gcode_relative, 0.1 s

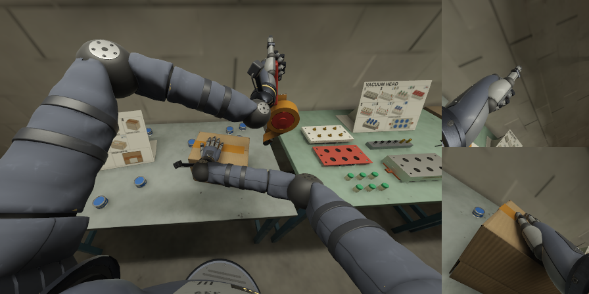R 566 136 921, 34 1 -94, 94 2 34, 33, tips 55 104 74, 27 146 94, 4 157 98, -18 148 95, -40 123 85. L 640 -116 1357, 51 -79 34, -83 -55 -3, 0, tips 67 -95 79, 22 -49 76, 5 -42 71, -12 -39 68, -29 -43 70. Base. Head 9 47. Camera 127 11 1495, 67 11 -73, 16 -99 0

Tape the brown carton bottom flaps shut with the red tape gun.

T1 G91 G1 X0.0 Y0.0 Z0.0 A0.0 B0.0 C0.0 S16.9
T1 M100 (index) -0.2 -1.9 2.1
T1 M100 (middle) -0.1 -1.4 0.8
T1 M100 (ring) -1.1 1.6 -1.2
T1 M100 (little) 0.3 -1.1 1.2
T2 G91 G1 X-2.7 Y0.9 Z-10.1 A0.3 B0.3 C0.0 S0.0
